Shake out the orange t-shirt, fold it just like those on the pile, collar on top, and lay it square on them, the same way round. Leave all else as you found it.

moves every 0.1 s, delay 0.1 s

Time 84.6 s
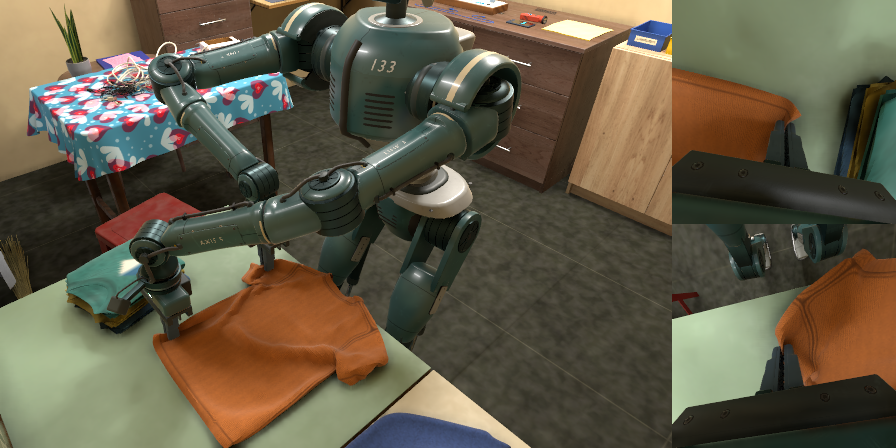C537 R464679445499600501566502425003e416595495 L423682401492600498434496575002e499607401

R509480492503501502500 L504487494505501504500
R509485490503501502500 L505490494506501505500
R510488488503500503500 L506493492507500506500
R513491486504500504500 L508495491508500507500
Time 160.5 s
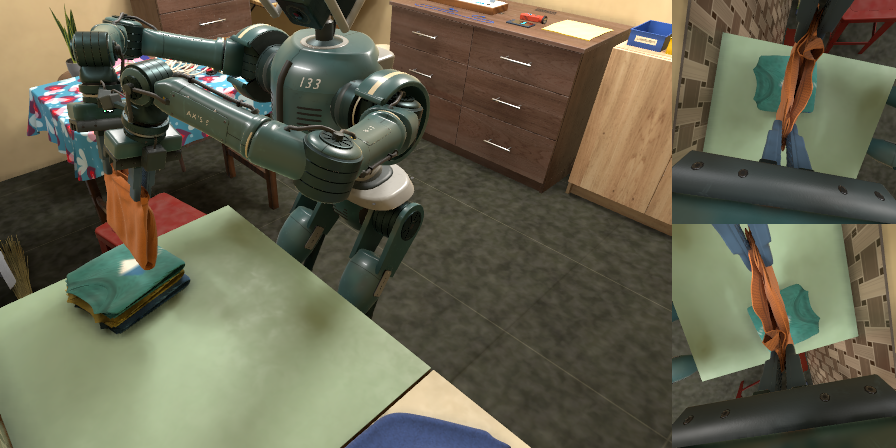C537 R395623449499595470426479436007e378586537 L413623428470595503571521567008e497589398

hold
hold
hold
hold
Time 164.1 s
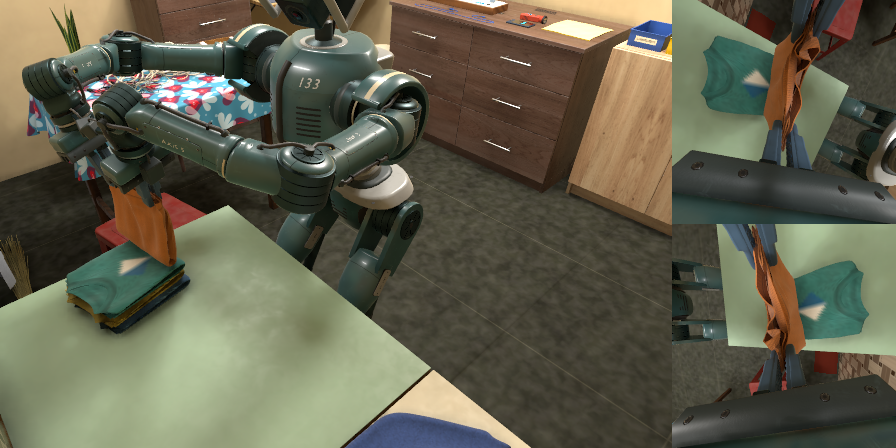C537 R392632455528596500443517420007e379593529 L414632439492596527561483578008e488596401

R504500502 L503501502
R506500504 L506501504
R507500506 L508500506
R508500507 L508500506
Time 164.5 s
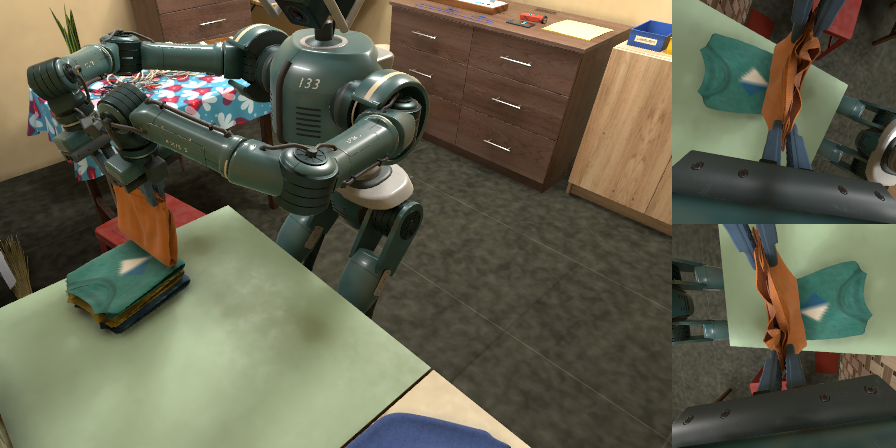C537 R394633457528596500443517420007e378593530 L416633440492596527561483578008e489596400

R508500506 L508500506
R507501504 L507500504
R505501503 L504501503e502498499
R502502502 L502502502e503496499
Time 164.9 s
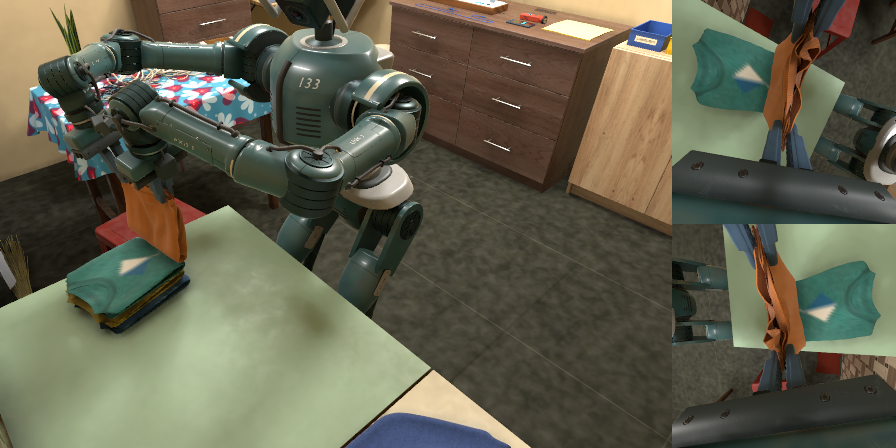C537 R397633459528596500443517420007e378593533 L419633442492596527561483578008e491597399

R500503501 L501503501e502500499
R500505500 L500505500
R500506500 L500507500
R500507500 L500506500
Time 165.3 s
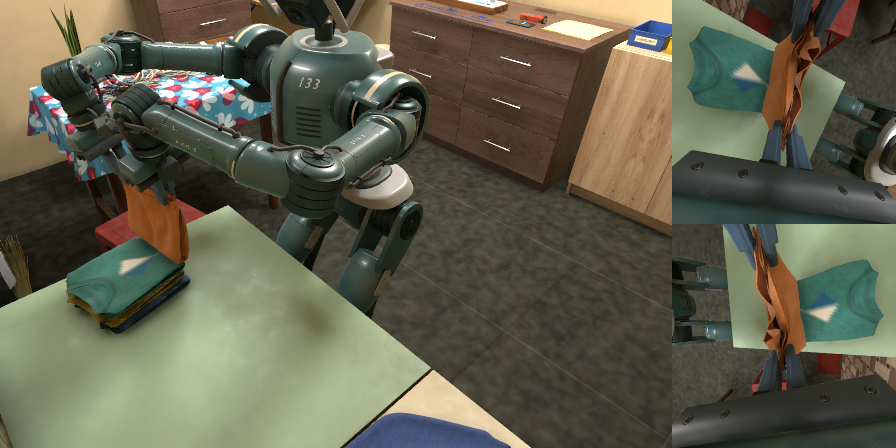C537 R397634459528596500443517420007e377594533 L419634443492596527561483578008e491596399

R500506500 L500505499
R499504498501500499500 L499504498
R497502496 L497503496501500499500
R495501494501500499500 L495501494502500499500
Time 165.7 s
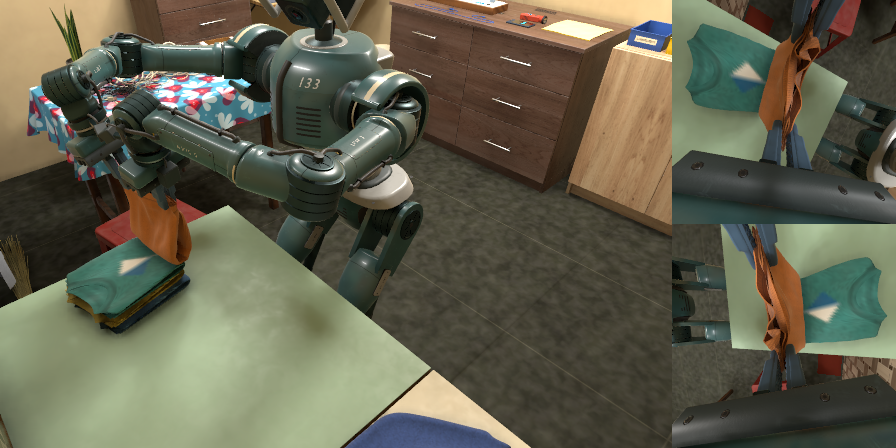C537 R397637459529596501442518420007e377595533 L419636442492596527561483577008e491598399

R494501492502500499500 L494501492502500498500
R493501490503499498500 L493501490502501498500
R492501489503499498500 L492501489503501498500
R492502489 L492501490
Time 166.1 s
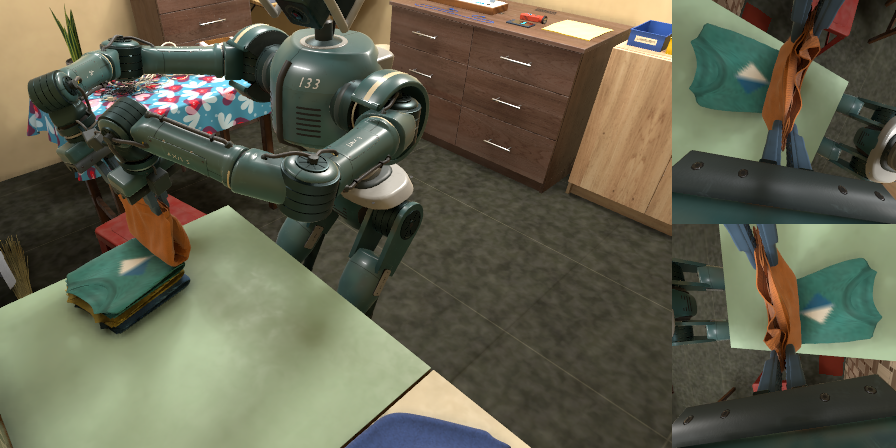C537 R394637455531595504443522420007e379595528 L416637438495595530561479576008e490599400

R492502489502500499500 L493502490502500499500
R492503490 L493503490502500499500
R493504490501500499500 L492504490
R493505490501500499500 L492505490501500499500
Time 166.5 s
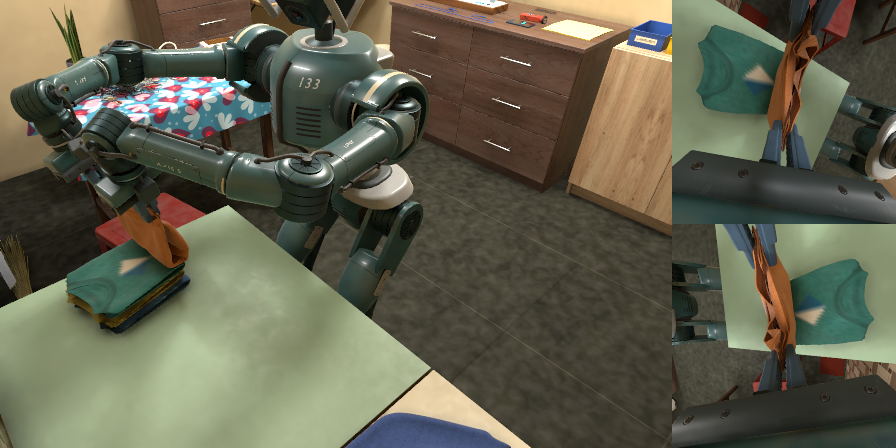C537 R390638450532594506444524421007e381596522 L413638434497594533561475576008e487600401

R492506490501500499500 L492506490501500499500
R492506490501499499500 L493506490501500499500
R493506491501499499500 L494506491501500499500
R495504494 L495505493
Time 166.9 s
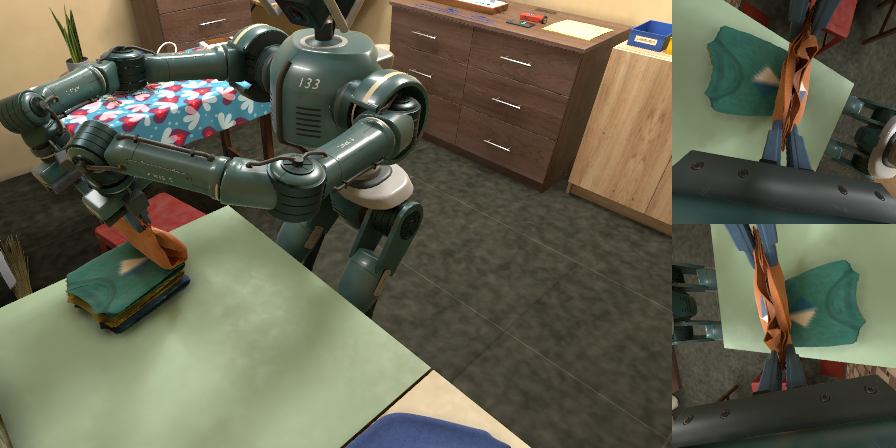C537 R387640446534594508445527421007e384597515 L409640429498594535560473575008e485601403

R497503496 L496503496
L498501498
hold
hold
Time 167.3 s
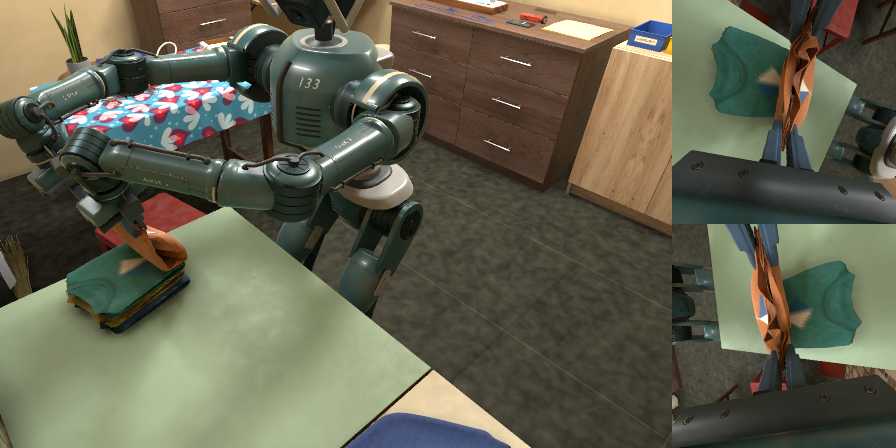C537 R386642444534594508445527421007e385598512 L408642428498594535560473575008e483602404

hold
R498502498 L498502498
R495504494 L495504495
R492507490499500501500 L492507491499500501500
R490509488498501502500 L491509488498500502500
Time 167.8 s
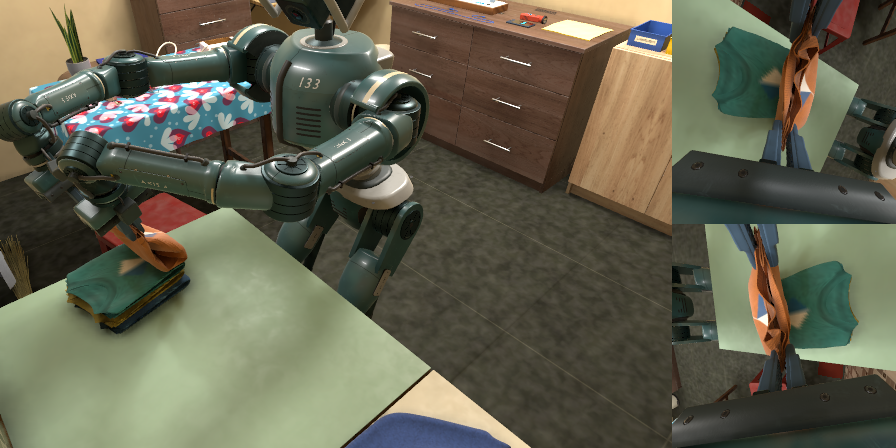C537 R385643443534594508445527421007e386598511 L407643426498594535560473575008e482602404

R489510488498501502500 L490510487498499502500
R490511488498500502500 L489511488497499501500e493499506
R491512489497500502500 L490512489497500502500
R492512491497500502500 L492511491497500502500
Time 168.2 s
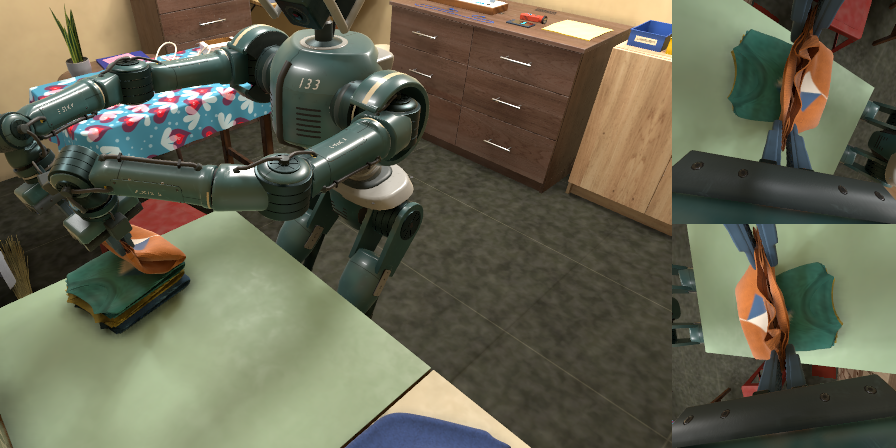C537 R380648437531595505443523421007e390600505 L402648421496595531560478576008e480603406

R493513492497500503500 L493513491497499502500
R493515492497501503500 L493515492497499502500
R493515492497501502500 L493515493497499503500
R494515493497500502500 L494515493497500503500
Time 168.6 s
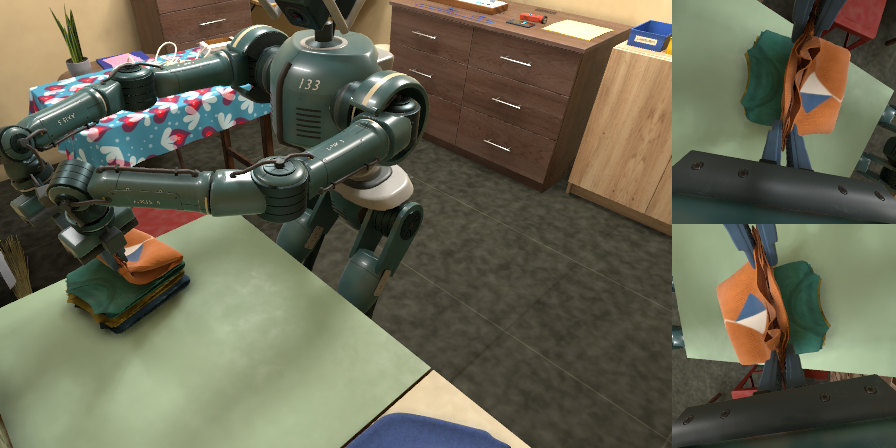C537 R377653434528596500442517420007e391602503 L399653417492596527561483578008e478605407

R494515493497500503500 L495516493497500502500
R494515494497501503500 L495515494497499502500
R495515495497500502500 L495515495497499502500
R496515496497500502500 L496514495497500502500
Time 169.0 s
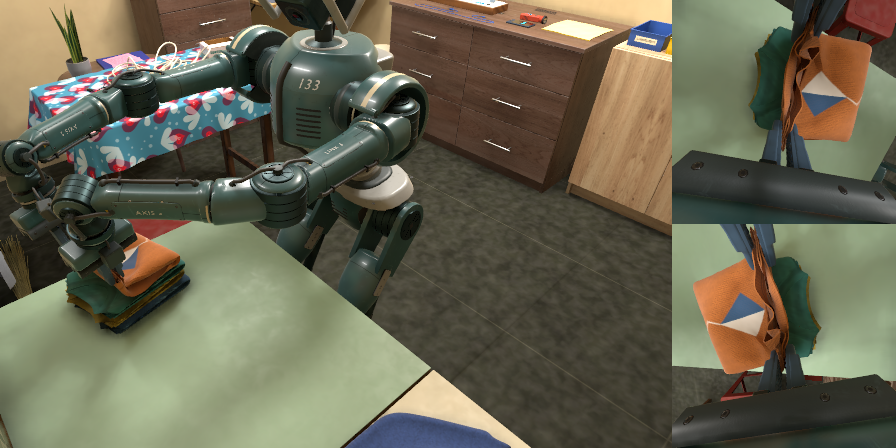C537 R375660431524597496441511420007e392605502 L397660414489597522561489579008e478608408

R497514496497501502500 L497514497497500502500
R497512497497501502500 L498513497497499502500
R498510498 L499511498498499502500
R499509499499500501500 L499508499
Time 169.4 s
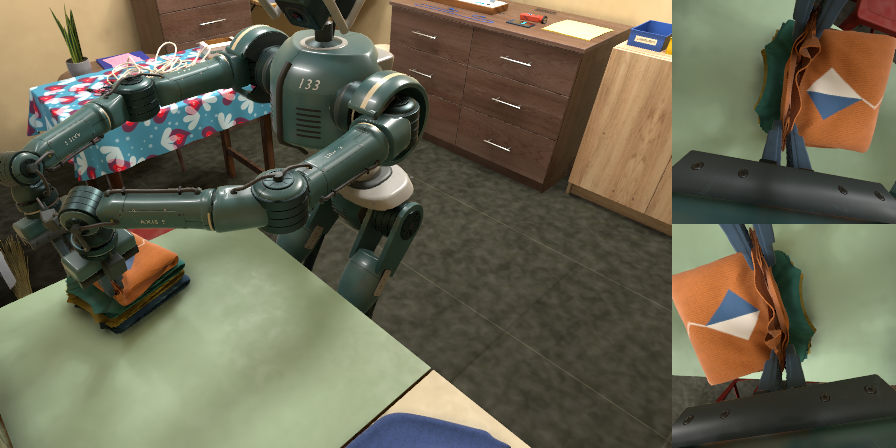C537 R373666430522597491440506420007e391608503 L395666413486597518560494579008e478611408

R500506499499500501500 L499505499
hold
R499503501
hold
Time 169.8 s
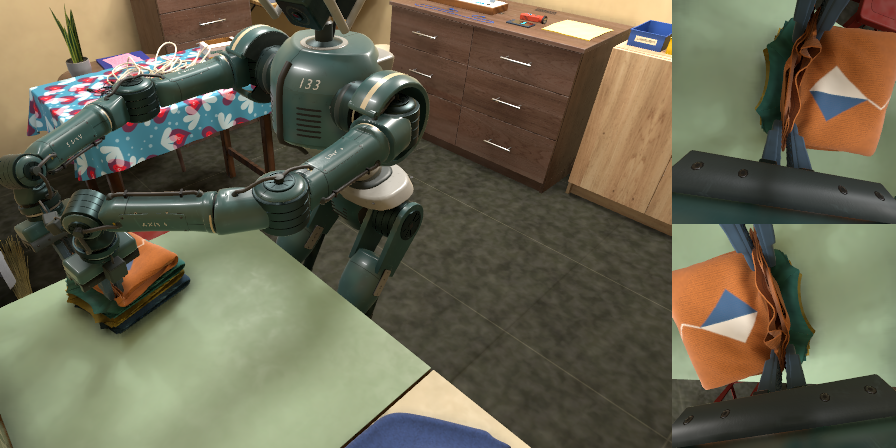C537 R373667429521597490440505420008e391609504 L395667413485597518560495580008e479612407

hold
R500502501
R500502501501500500506 L500501500500500500505
R499501501 L500500500
R500499500500500500507 L499500500500500500510
R500497499 L499498499499500500500
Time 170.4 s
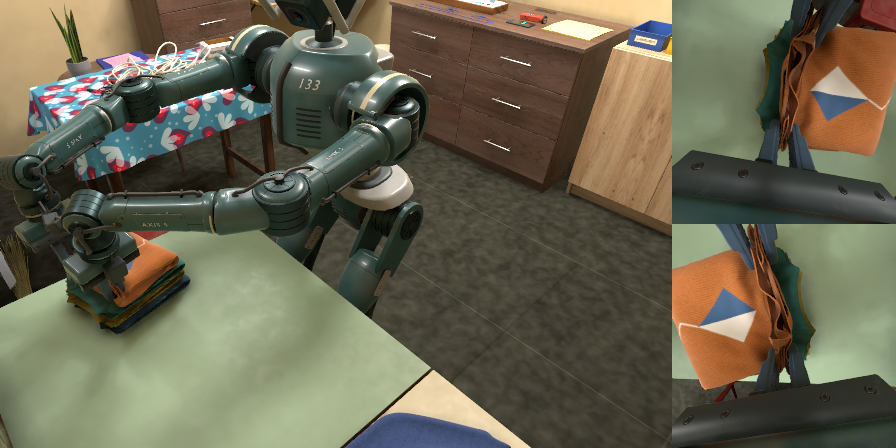C537 R373667429521597491440505420014e391609504 L395667413485597518560495580013e479612407

R499498498499500501508 L499498498499500501507
R498499496498500501500 L498499497498500501500e499495500
R497499496497500502508 L497499496497500502508
R496499495497500502500 L496498496497500503500
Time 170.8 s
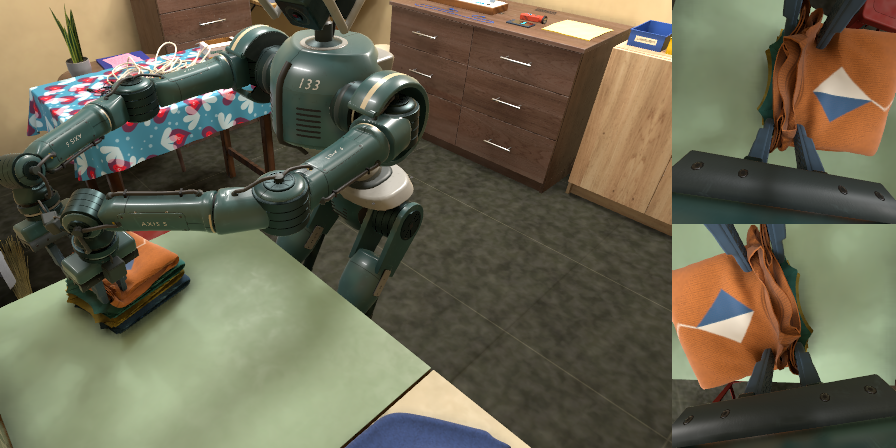C537 R372666429520597489440503420029e391609504 L395667412484597516560497580028e479611407

R496499495497500503508 L496499495497499503508
R496498494497501503500 L496499494497499502500
R496498495496501503507 L496499495497500502508
R496499496496500502500 L496499495497500502500
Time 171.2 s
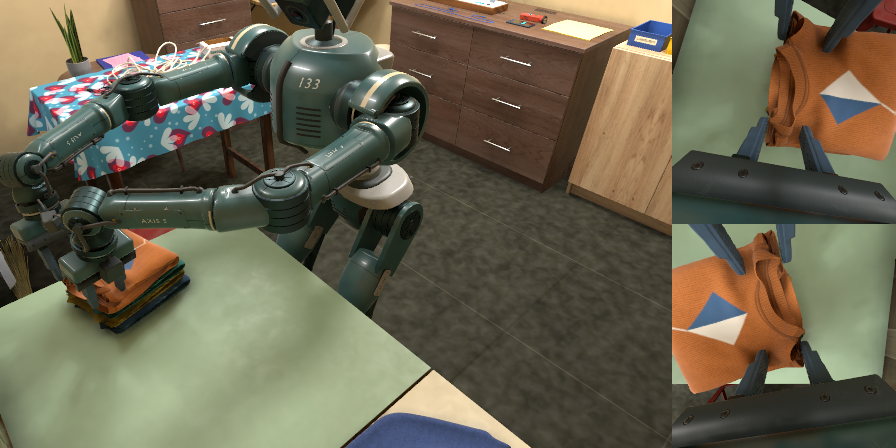C537 R371666426516597485440497420045e390608504 L393666410480597512560503580044e479610407

R497500496497500502508 L497499496497499502507
R498500497 L498499497497499502500
R499500498499501501500 L499500498
R499500499
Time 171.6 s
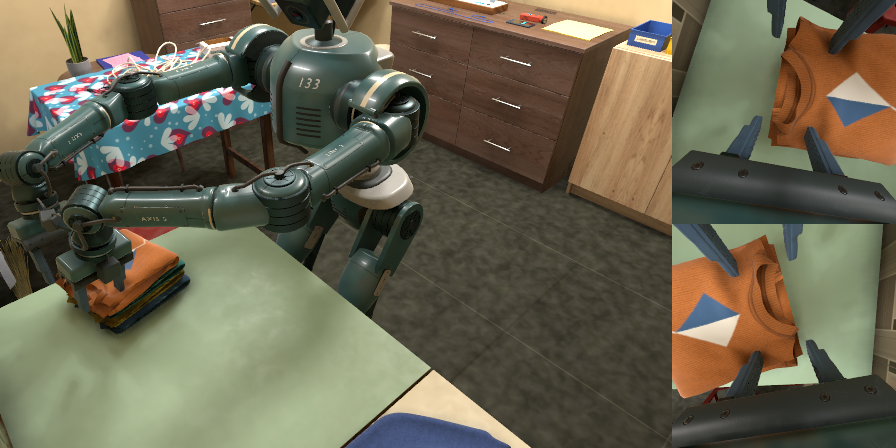C537 R370666425513597480439492421060e389608505 L392665408477597507559508580059e479609407

R499500500
hold
L500500500
R500500500500499500505 L500500500500500500505
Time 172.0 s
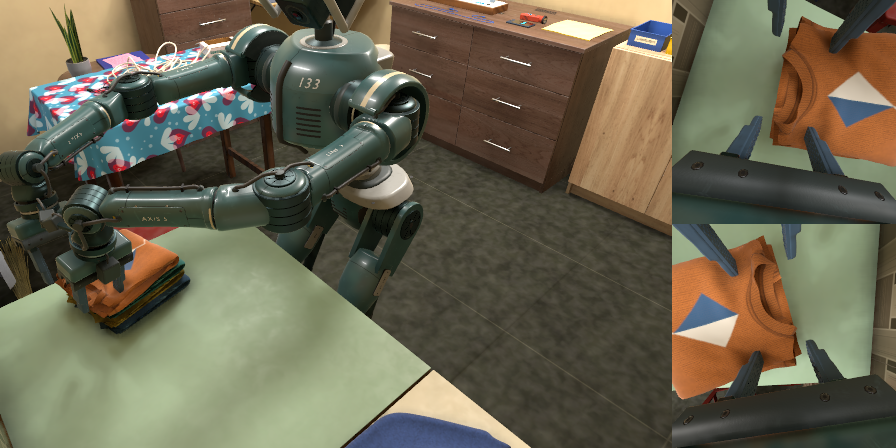C537 R369665424513597480439491421060e389608506 L391665408477597507559508580059e479609407

R500498500 L500498500
R500495500500500500507 L500495500500500500505
R501491500 L500490500
R501487501500500500505 L500486501500500500505
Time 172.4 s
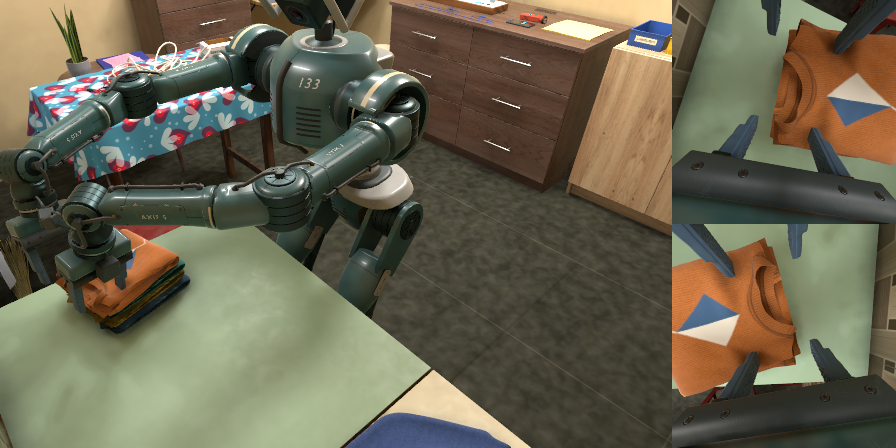C537 R369664424513597480439491421070e389608506 L391664408477597507559508580069e479609407

R501483501 L501483501
R500481501500500500508 L501482501500500500509
R501481502 L502481501
R502481502500500500509 L503480502500500500509
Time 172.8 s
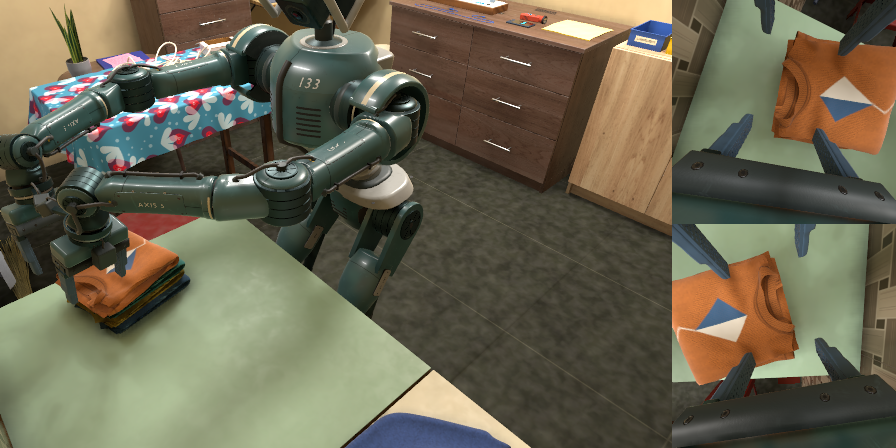C537 R370657425513597480440491421083e389604506 L392657408477597507559509580083e480606406

R503478504 L504479503
R504476506501500499509 L506477504501500499509e504485498
R505475507 L508475505
R506476507501500499509 L509475505501500499509
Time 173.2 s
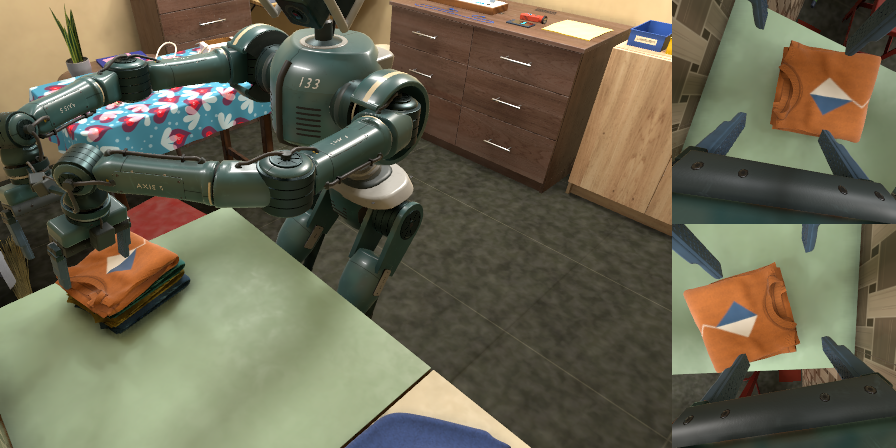C537 R371647427513597480439492421101e387600509 L394647410477597507559508580101e481601405

R507476508502500499500 L509476506502501499500
R507478509 L509477507
R507478510501500499500 L510479508501500499500
R508480511501500498500 L511480509501500499500
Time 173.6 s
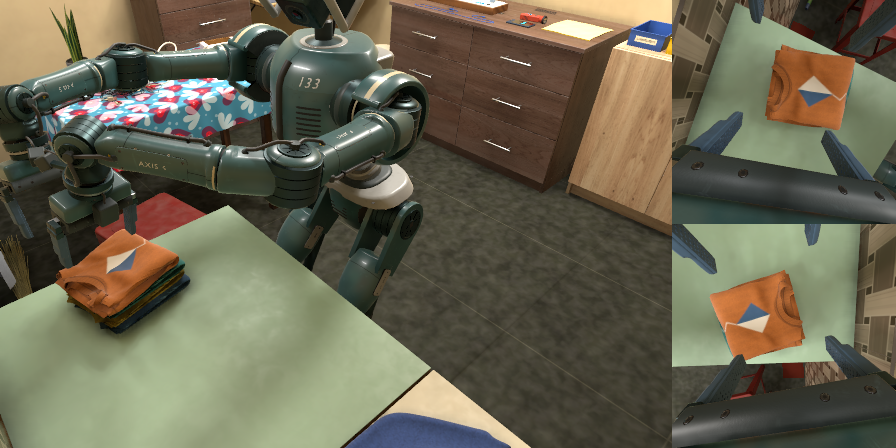C537 R374637430514597482439494421110e386594512 L398637412478597509560506580110e484596404

R509480512502499498500e498487509 L512480511502500499500
R511480514 L513479512502500498500
R511480515502500499500 L514480512502501498500
R510482514502500498500 L513483512e506488498
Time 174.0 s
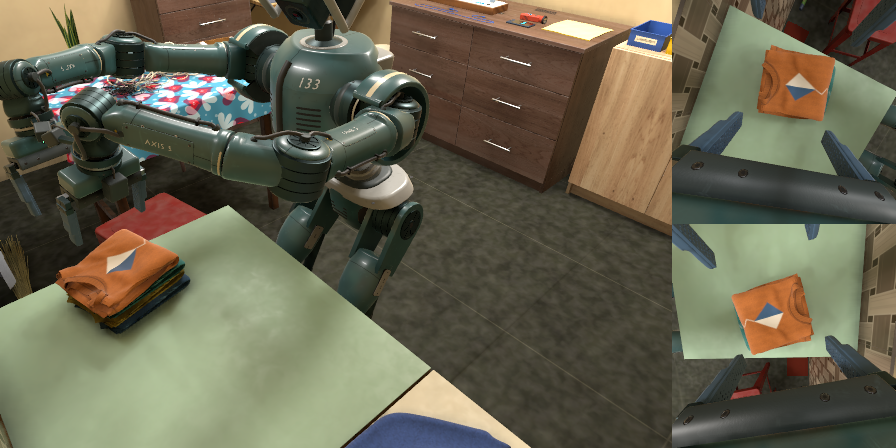C537 R378628436516597484440497420110e385589516 L403628417481597511560503580110e487592403

R509487511 L510487509501500499500
R506491508501500499500 L508491507501500499500
R503495504 L505495504
R501498501
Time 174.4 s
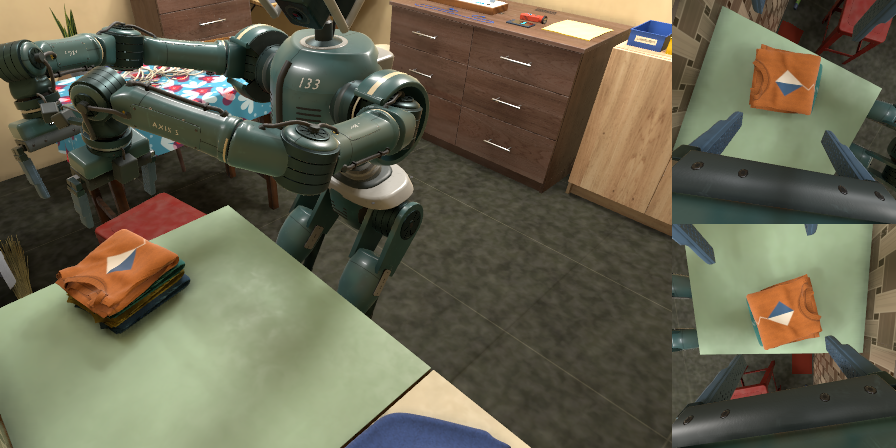C537 R381623440518597486440500420110e383587520 L408623421482597513560501580110e489588402

L500500500
hold
R500500500500500500495
R501501500500499500500 L501500499
R501502501500497501492 L505500498
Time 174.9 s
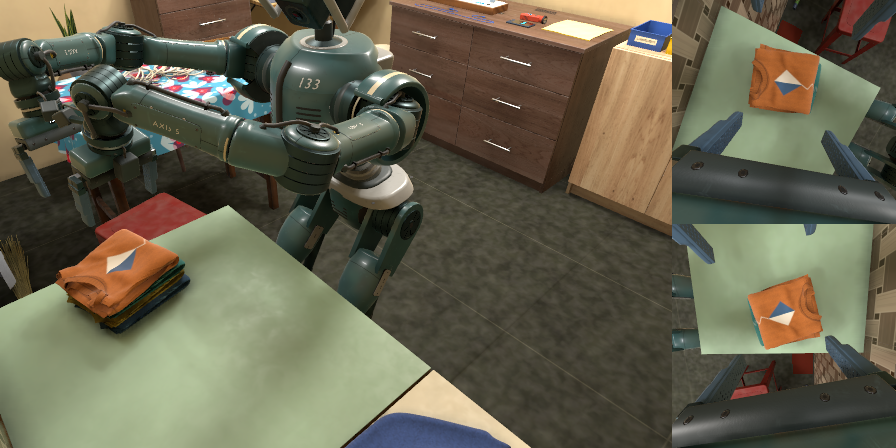C537 R381622441518597486440500420107e383586520 L408622421482597513560500580110e489588402

R502504501500494502500 L511501495
R504505502500492503494 L516502493
R505507502500490503500 L521502490
R505508503500487504495 L525502489
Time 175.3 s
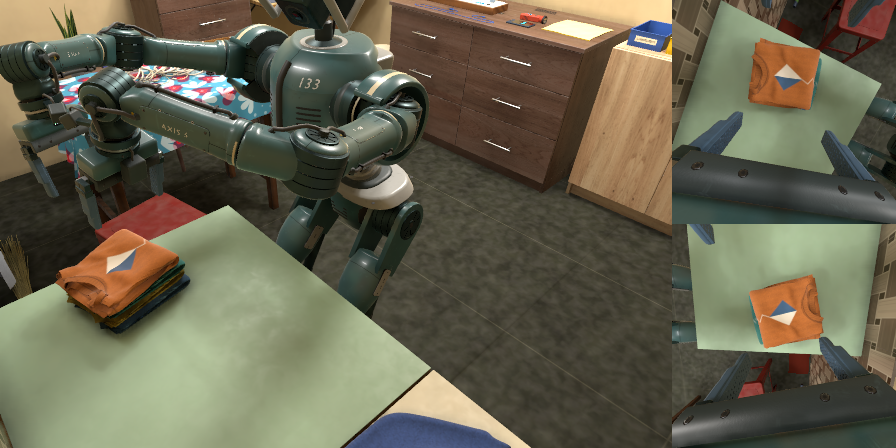C537 R383624441516598487446498416092e383587521 L412623419482597513560501580110e494589399

R507509503500485505500 L528502488
R508510504499483505494 L529502487
R507511504499482505500 L529502487
R507512504500482505494 L528503487e528501492
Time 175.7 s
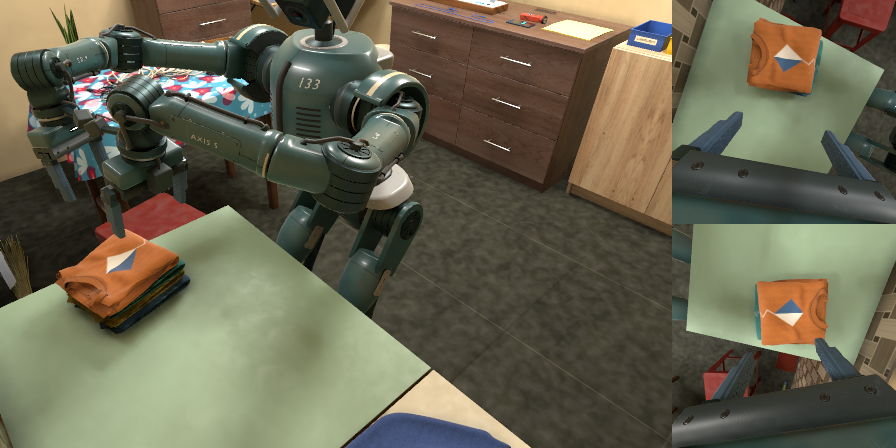C537 R385628442512599490466495406081e382588522 L424624414482597513560501580110e505591394

R508512503500482505500 L526503489
R508512503500482504495 L523502490
R507512503500483503500 L517501493
R507511502500484503497 L511501495
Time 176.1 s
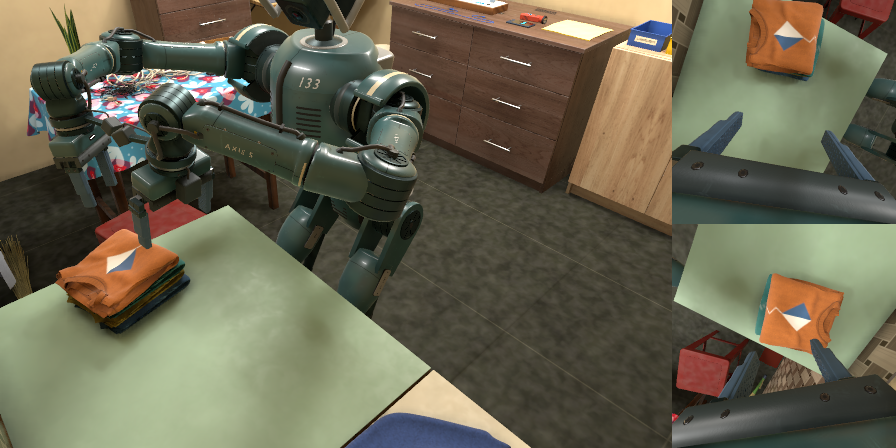C537 R389633444508599492494493400070e382590523 L435625409482597513560501580110e516593391

R506511501500484503500 L506501497
R506511501501484502497
R507511501501484501500
R507510500501484502496 L500500500
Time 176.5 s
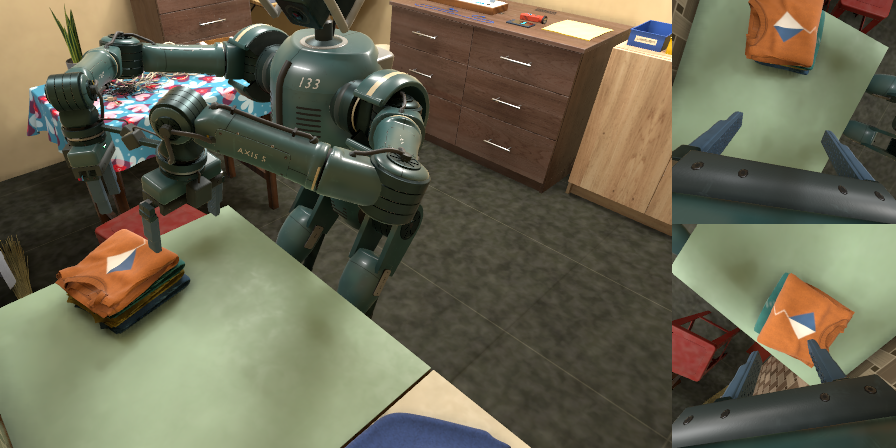C537 R391638445505600494518493402064e381592522 L438625407482597513560500580110e519593390

R507511500501484502500
R507511500501483502497
R507511500501482502500
R508512499501482501497
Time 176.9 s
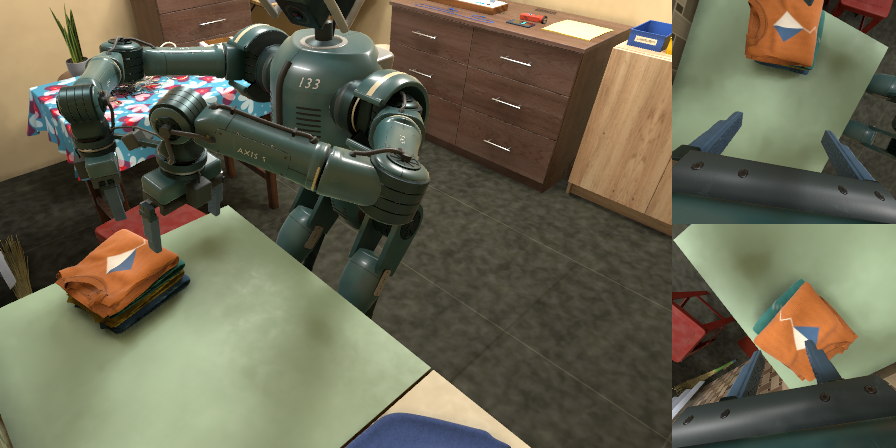C537 R395642445504600497542495409057e381594521 L438625407482597513560500580110e519593390

R507512499501483501500
R506512499501484502497
R506512499501485502500
R506512499500487501497
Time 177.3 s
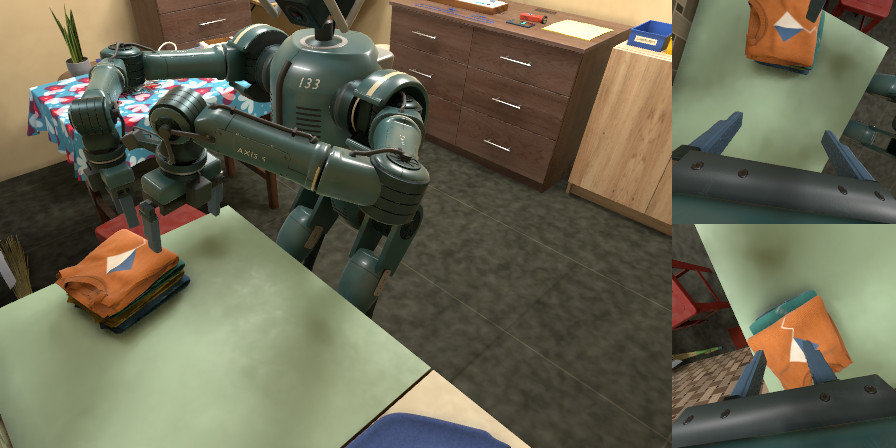C537 R398648444502600499564498424051e382597519 L438625407482597513560500580110e519593390

R505512499500489501500
R503512500501490501497
R503511499501493501500
R502511499500496500500
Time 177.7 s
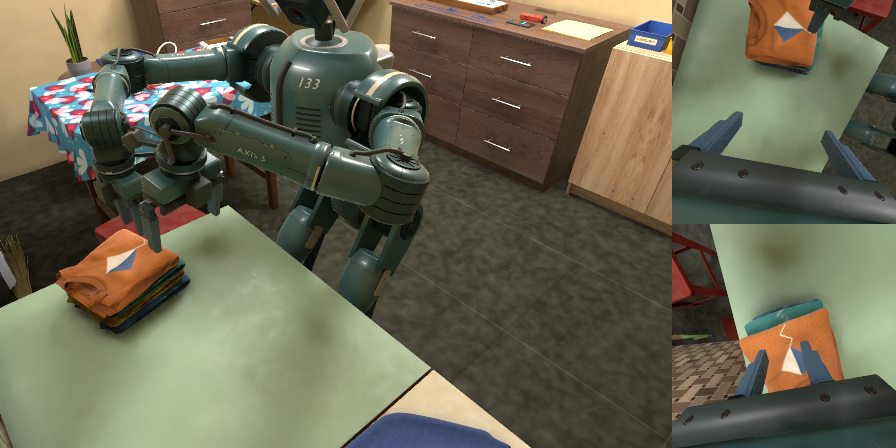C537 R400653444500600500577500436045e382599517 L438625407482597513560500580110e519593390

R501512500500497500500e500501500
R500513501e500503499
R500513500500500500500e500505499
R500515500
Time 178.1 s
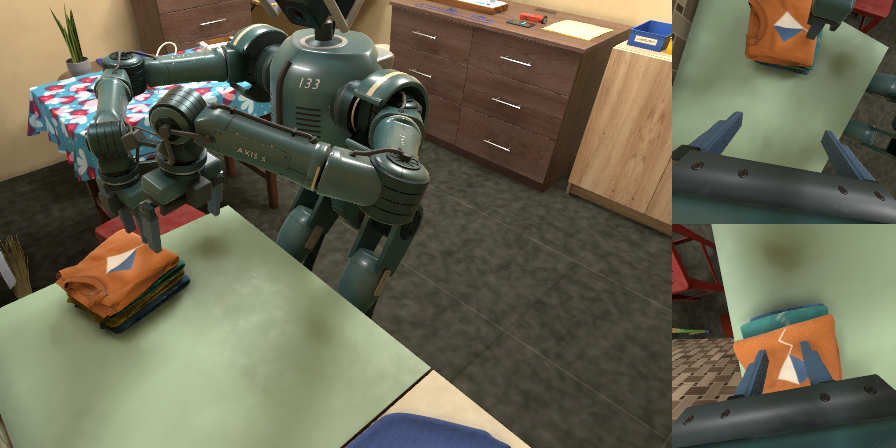C537 R400658444500600500580500440045e383601517 L438625407482597513560500580110e519593390

R500515500
R500513500
R500510500
R500507500
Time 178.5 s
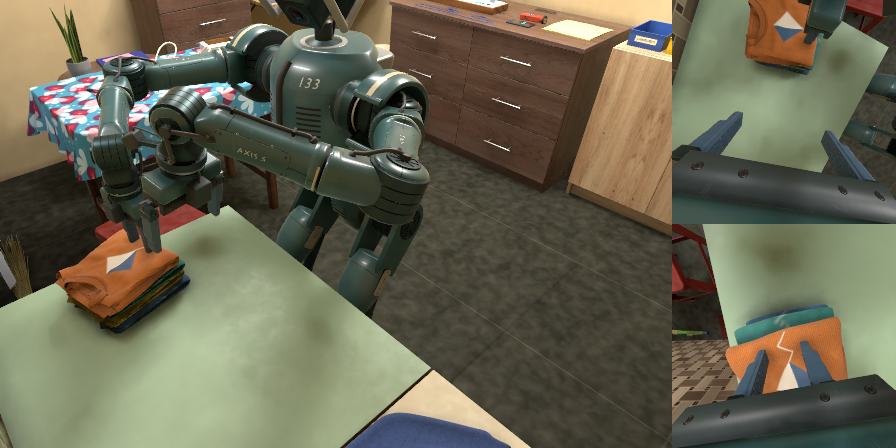C537 R400664444500600500580500440045e383603517 L438625407482597513560500580110e519593390

R499504500
hold
hold
R500501500
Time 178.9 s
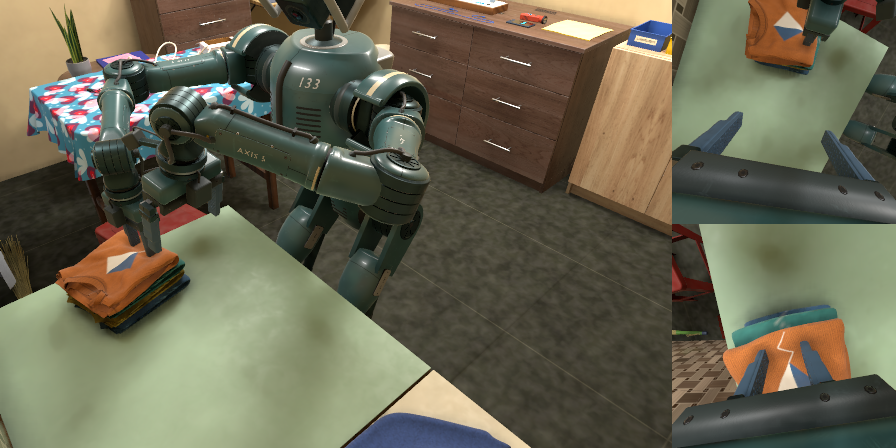C537 R400666444500600500580500440045e383604517 L438625407482597513560500580110e519593390

R500502500
R500504500
R500505500
R500505500
hold
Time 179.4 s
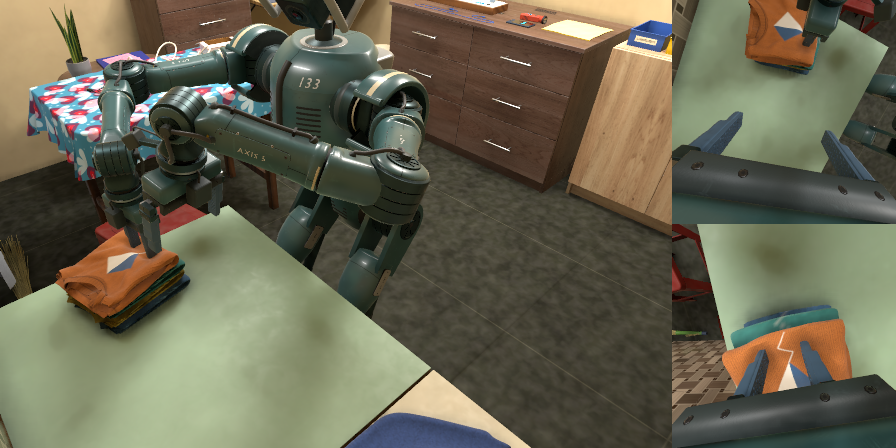C537 R400667444500600500580500440045e383605517 L438625407482597513560500580110e519593390

hold
R500502500
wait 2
R500498500
R500493500
R500486500
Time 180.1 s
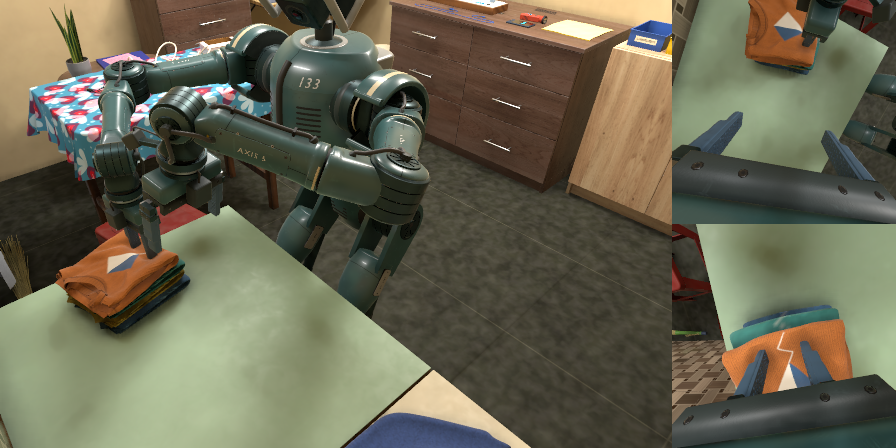C537 R400667444500600500580500440045e383605517 L438625407482597513560500580110e519593390

R500480500
R500477500
R500477500500500500511
R500476501
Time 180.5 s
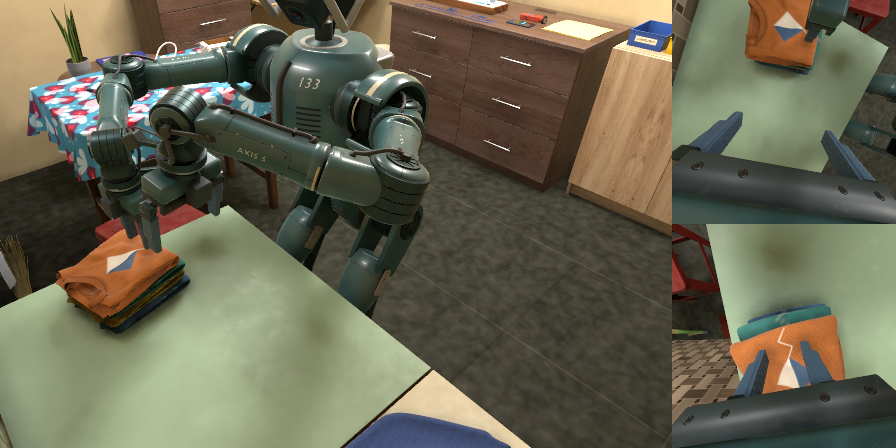C537 R400660444500600500580500440045e383602517 L438625407482597513560500580110e519593390

R501476503500500500517
R501476504
R501475505500500500514
R500474507
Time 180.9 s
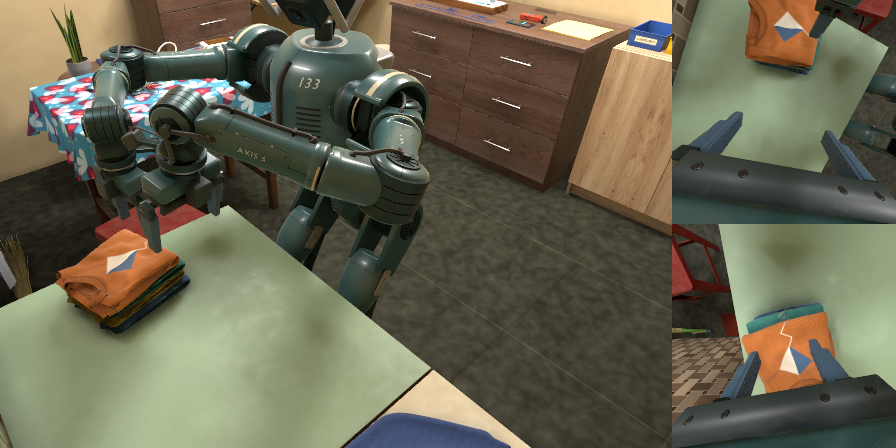C537 R400649445500600500580500440068e382597518 L438625407482597513560500580110e519593390

R501474508500500500514
R501476509
R501477509500500500507
R501478510
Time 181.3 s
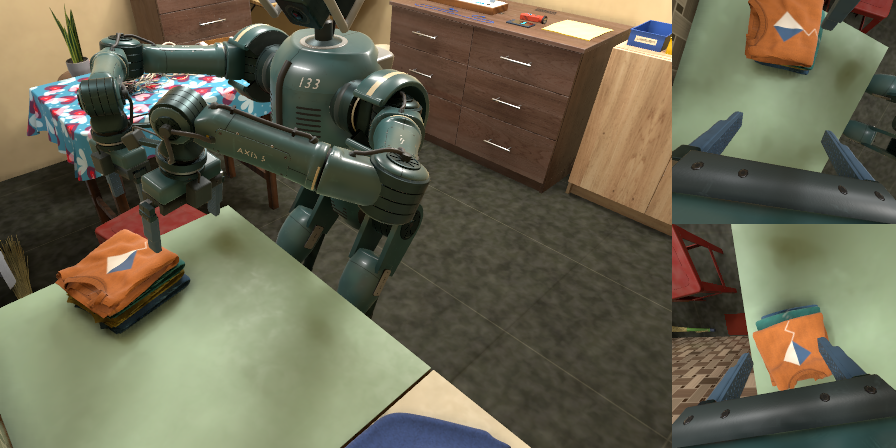C537 R401638448500600500580500440090e382591521 L438625407482597513560500580110e519593390

R502478512501500500505
R503478515
R503479516500500500505
R503480516
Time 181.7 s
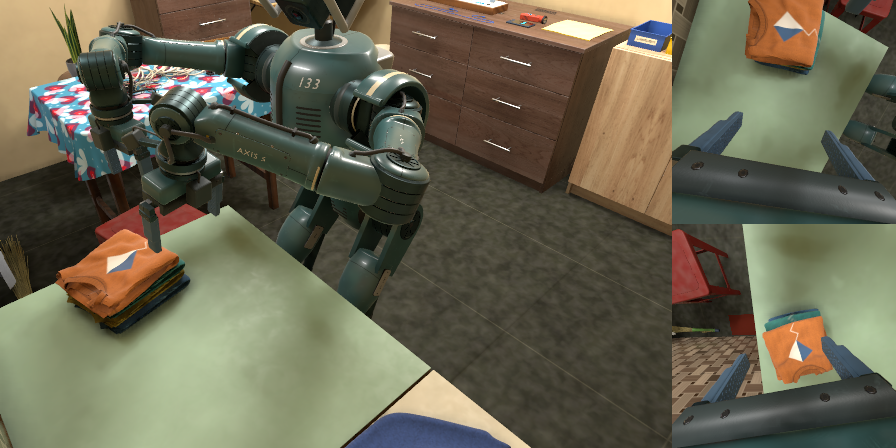C537 R401629454499600500580501440100e381587525 L438625407482597513560500580110e519593390

R503482515500500499505
R502487511
R501492507
R501496503
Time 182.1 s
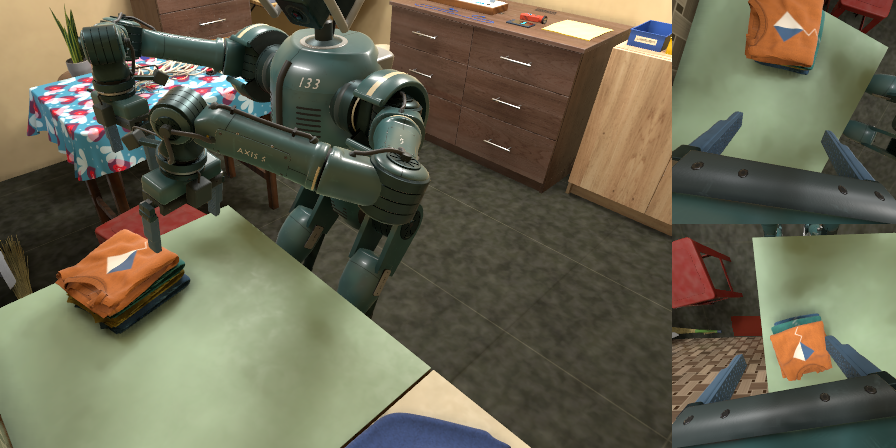C537 R403621460500600499580500440110e381584530 L438625407482597513560500580110e519593390

hold
R500500500
hold
hold
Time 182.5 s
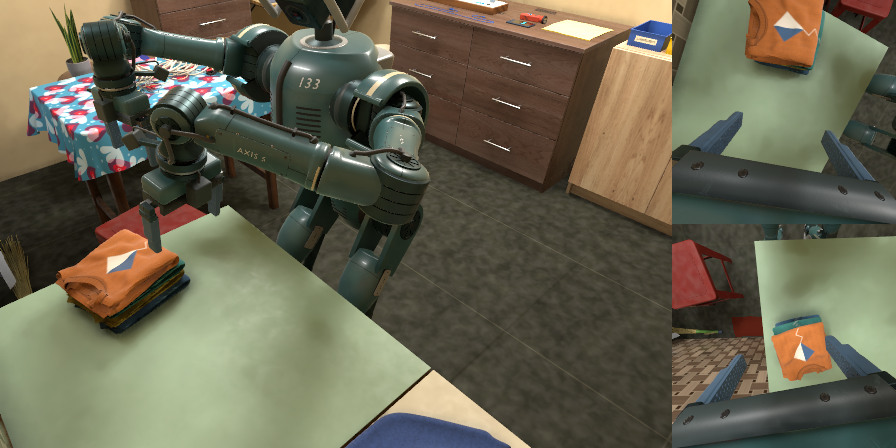C537 R403620460500600500580500440110e381584530 L438625407482597513560500580110e519593390

hold
hold
hold
hold
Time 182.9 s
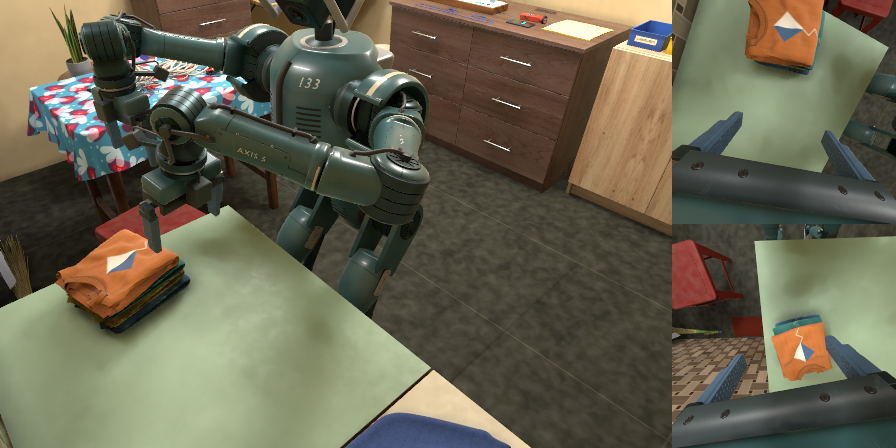C537 R403620461500600500580500440110e381584530 L438625407482597513560500580110e519593390

hold
hold
hold
hold
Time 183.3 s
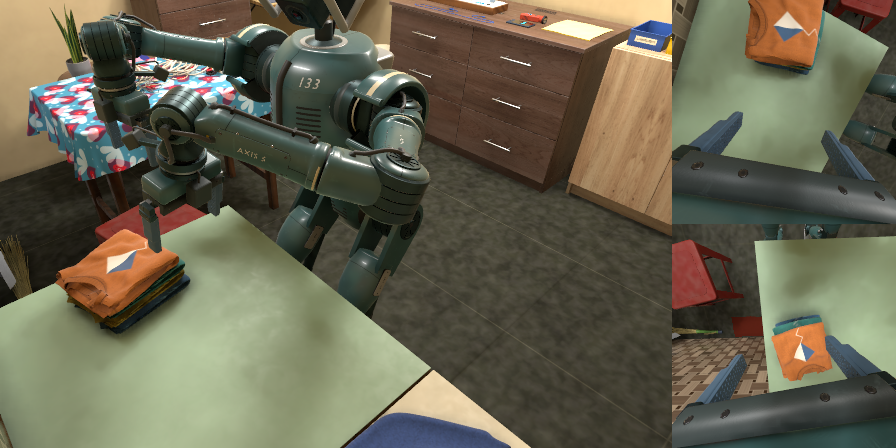C537 R403620461500600500580500440110e381584530 L438625407482597513560500580110e519593390

done
